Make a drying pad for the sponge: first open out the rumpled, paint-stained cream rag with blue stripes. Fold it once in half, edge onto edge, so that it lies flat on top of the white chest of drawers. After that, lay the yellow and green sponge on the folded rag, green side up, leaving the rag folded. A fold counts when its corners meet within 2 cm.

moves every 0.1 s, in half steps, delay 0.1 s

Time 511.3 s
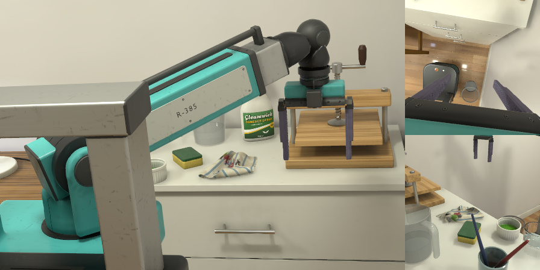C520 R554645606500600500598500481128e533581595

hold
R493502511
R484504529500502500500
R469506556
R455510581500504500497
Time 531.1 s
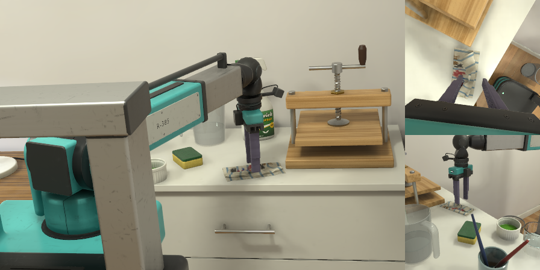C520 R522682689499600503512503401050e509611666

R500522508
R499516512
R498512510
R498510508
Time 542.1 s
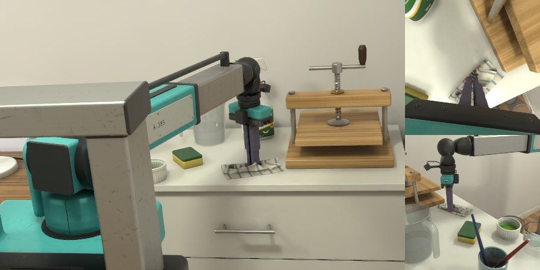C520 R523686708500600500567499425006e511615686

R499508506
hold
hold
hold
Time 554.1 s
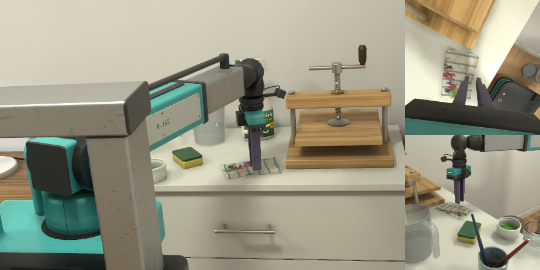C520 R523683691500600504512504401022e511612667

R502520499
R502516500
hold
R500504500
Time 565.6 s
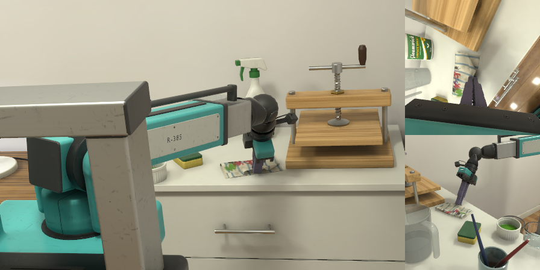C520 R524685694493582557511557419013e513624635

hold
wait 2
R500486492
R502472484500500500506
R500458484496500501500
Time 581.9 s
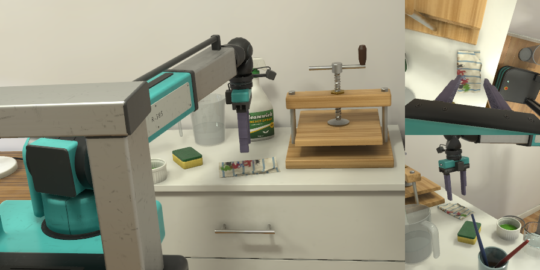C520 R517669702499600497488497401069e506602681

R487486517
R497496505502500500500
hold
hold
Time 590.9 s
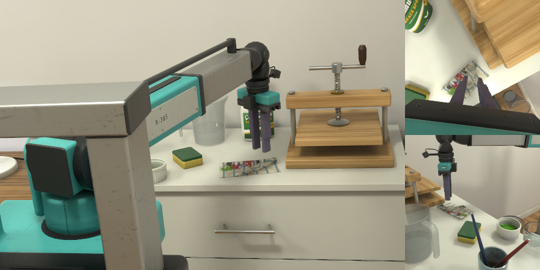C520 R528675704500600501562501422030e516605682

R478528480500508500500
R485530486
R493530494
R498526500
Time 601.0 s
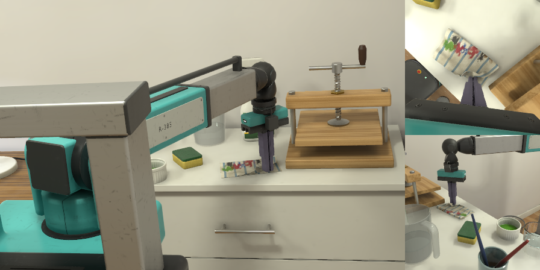C520 R532686694500600500588500548002e519615673

R500500500
hold
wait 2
R506496500
R515494498
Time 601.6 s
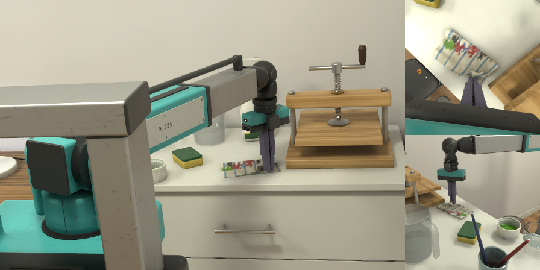C520 R533686694500600500588500548002e519615673

R517496496
R517500496
R517502496
R516502496
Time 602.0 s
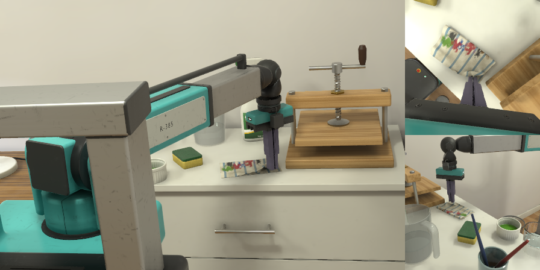C520 R536685694500600500588500548002e522614673

R509502498
hold
R500500500
hold
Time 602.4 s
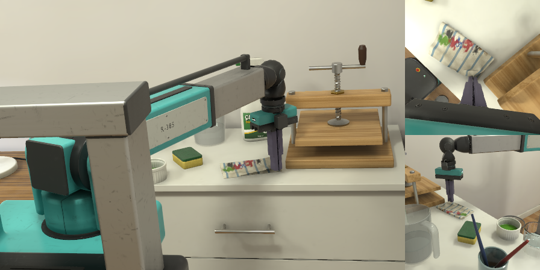C520 R538686693500600500588500548002e524615672

hold
R504502499
R510504501
R515506500
R513506499
R508504500
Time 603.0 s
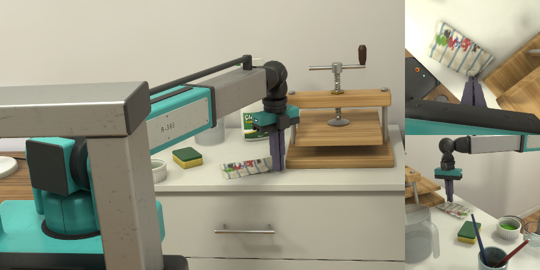C520 R540686693500600500588500548002e526615672

hold
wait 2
R500498500500500500511
hold
R500500500
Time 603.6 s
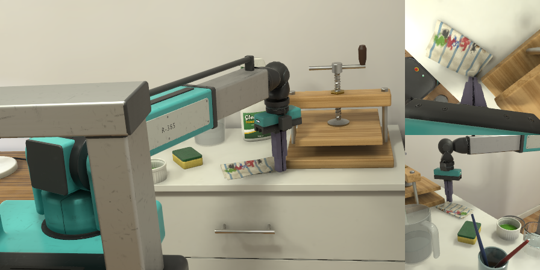C520 R541687693500600500588500548002e527616673

hold
hold
hold
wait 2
R500480500
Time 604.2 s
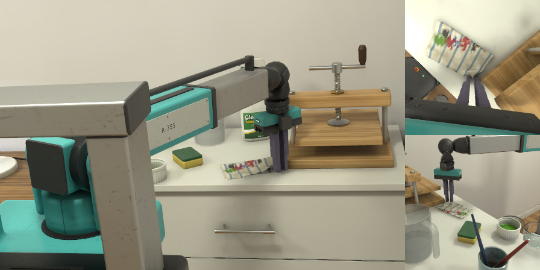C520 R541687693500600500588500548013e527616673

R500462500
R493450502
R486450507500502500535
R466452518500516500500
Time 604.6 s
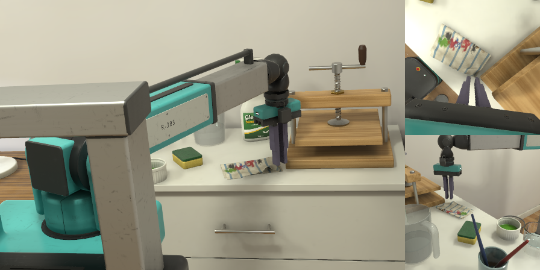C520 R540680693500600500588500548013e526610673

R445460529500530500540
R431464538500536500540
R429466538500534500540
R440472532500528500540
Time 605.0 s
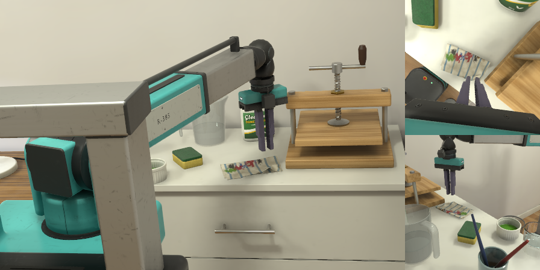C520 R530671699500600501595500532024e517602677

R454478526500522500540
R476488514500512502536
R493496504
hold
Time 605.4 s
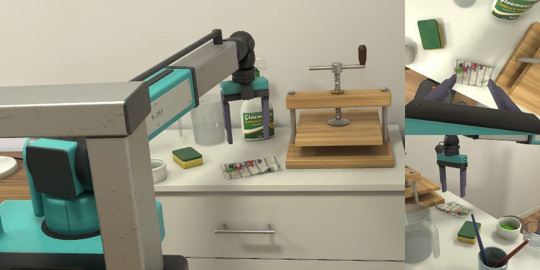C520 R520666704501600500599499516100e508598682

hold
hold
R512506495500500500460
R523514491500502500460
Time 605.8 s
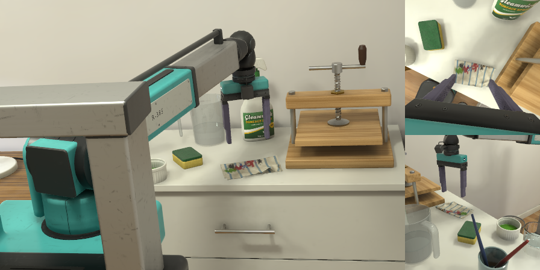C520 R520666704500600500599500516100e508598682

R527516490500502500460
R527516490500502500500
R528516488500502500460
R530516489500502500460
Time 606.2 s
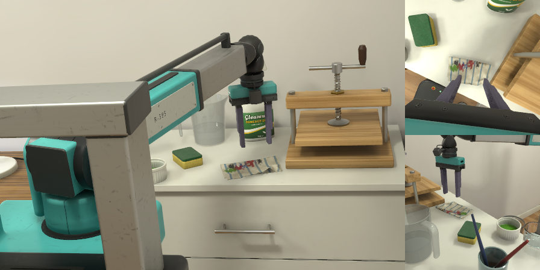C520 R526670702500600500599500514060e513600680

R530516489500502500460
R527518490500502498460
R525522490500502498460
R523524489500502500465
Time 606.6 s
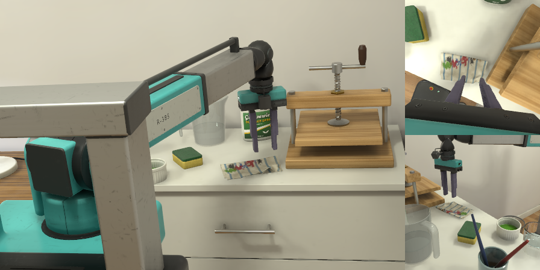C520 R532674700500600501599500513032e518604678

R518526492
R514530495
R507532498
R502532499
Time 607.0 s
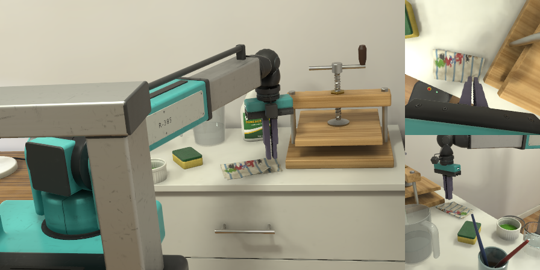C520 R536680698500600501599500512006e522609677

R502530500
R500526500
R500522500
R500516500
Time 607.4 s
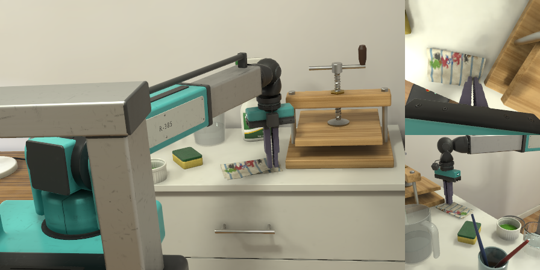C520 R536686698500600500599500512006e522614677

R500508500
hold
hold
R500482502
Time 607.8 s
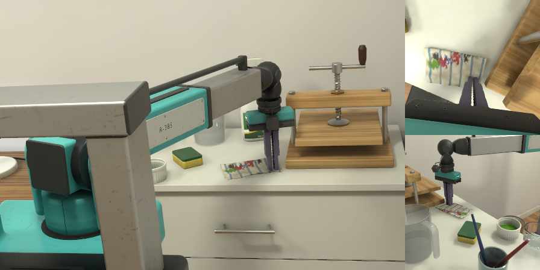C520 R536687698500600500599500512006e522616677

R494468499
R476468490
R453478482
R432488475
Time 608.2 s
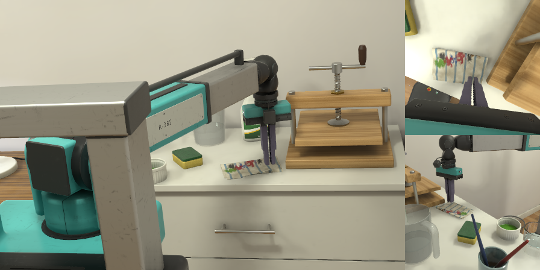C520 R532682697500600501599500512006e520612676

R421494470
R418496467
R419496469
R434500475
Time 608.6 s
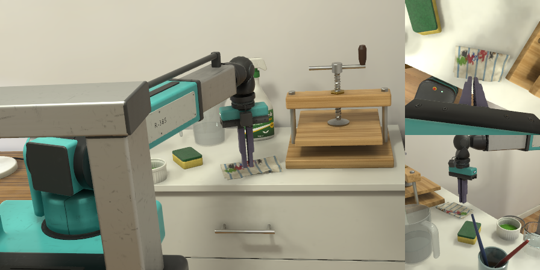C520 R516681690500600501599500512006e505610669

R455508482
R478520490
R490526498
R498518500
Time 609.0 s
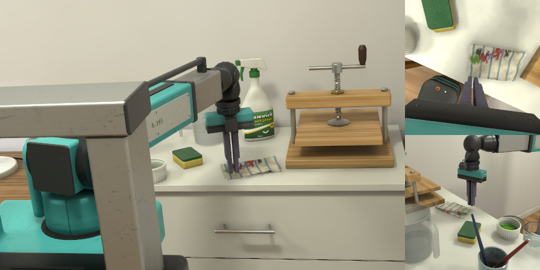C520 R507683687500600501599500512006e496612664

R500506500
hold
R500500500
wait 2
R500506498
R501512494
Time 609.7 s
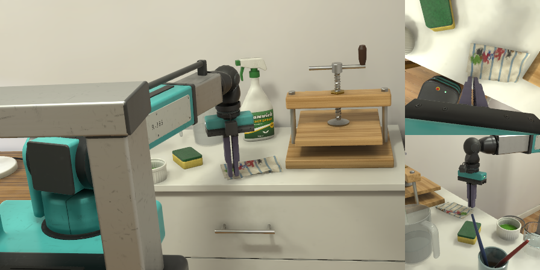C520 R507685687500600501599500512006e496614664

R501514496
R500512500
R497508503
R495504505
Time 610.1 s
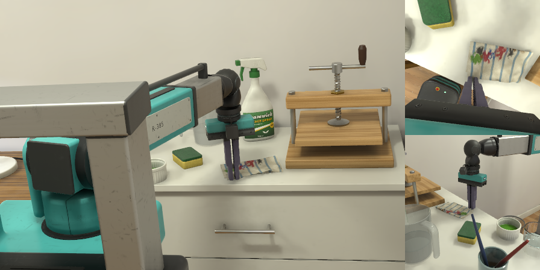C520 R507687686500600501599500512006e496616664

R492502506
R492502506
R495502505
hold
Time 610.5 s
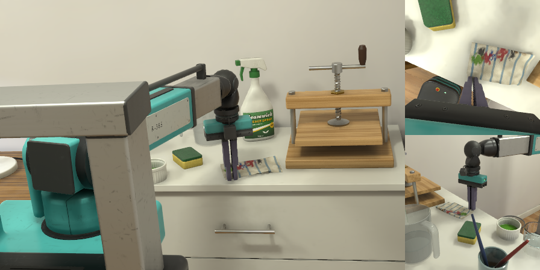C520 R506688687500600501599500512006e495616665

hold
hold
R500484500
R500468500
R501456502
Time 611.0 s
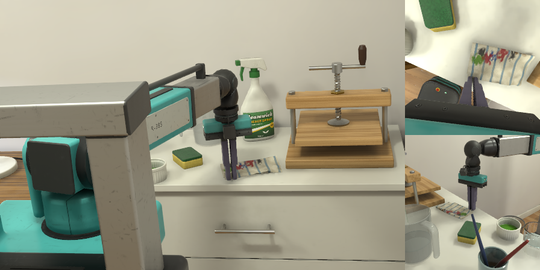C520 R506687688500600500599500512006e494615665

R504450507500500500537
R511450523500494500500
R516452541500490500540
R519452554500488500540
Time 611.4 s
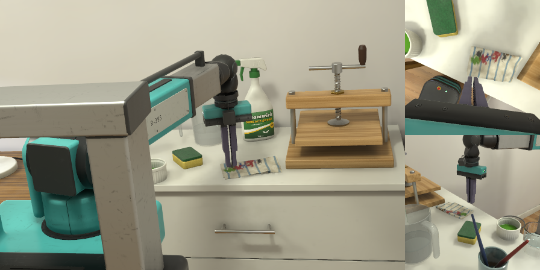C520 R507677690500600501599500514006e495607667

R521452557500488500540
R519462548500490500540
R514472534500492500540
R506486518500494500525
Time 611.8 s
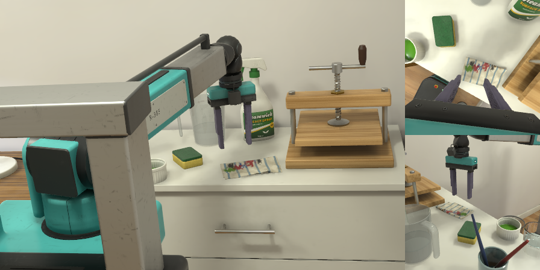C520 R511667701500600500598500522080e500598678

hold
R500500500
hold
hold
